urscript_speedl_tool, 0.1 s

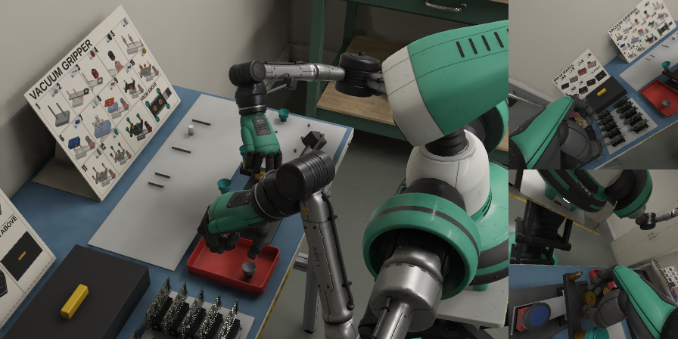R 20 1059 1178, -15 99 -8, 44 0 -90, 26, tips 16 28 124, 24 69 125, 6 69 125, -10 40 63, -21 40 56. L -22 820 747, 0 100 0, 93 0 -37, 34, tips 15 -23 124, 24 -71 125, 7 -71 125, -10 -40 66, -21 -39 60. Base. Camera 1169, 0 66 75, 100 0 0

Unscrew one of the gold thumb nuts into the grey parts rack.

speedl(in_tool([0.000, 0.000, 0.000, 0.35, 0.01, 2.13]), a=5) # right
rq_move(182) # right
set_thumb([0.000, 0.000, 0.000]) # right
set_index([0.000, 0.000, 0.000]) # right
set_middle([0.000, 0.000, 0.000]) # right
set_ring([0.001, -0.005, 0.011]) # right
set_little([-0.004, 0.000, 0.011]) # right
speedl(in_tool([0.000, 0.000, 0.000, 0.00, 0.00, 0.00]), a=5) # left
rq_move(166) # left
set_thumb([0.000, 0.000, 0.000]) # left
set_index([0.000, 0.000, 0.000]) # left
set_middle([0.000, 0.000, 0.000]) # left
set_ring([0.000, 0.000, 0.000]) # left
set_little([0.000, 0.000, 0.000]) # left
set_base([0.000, 0.000, 0.00])
